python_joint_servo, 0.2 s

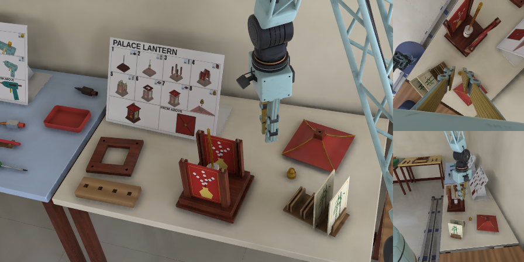R joints 49 36 122 2 21 -83, 447 -483 245, 1 0 -100, 52 -85 1, 24. Torso joints 235. Base. Camera 166 568 1318, 31 -65 -70, -94 -34 -10
arm.servo_j([0.864, 0.626, 2.133, 0.031, 0.373, -1.440])
arm.gripper.move(0.024)
torso.move(0.235)
base.move(0.000, 0.000, 0.000)

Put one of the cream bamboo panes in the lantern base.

arm.servo_j([0.911, 0.601, 2.224, -0.010, 0.320, -1.641])
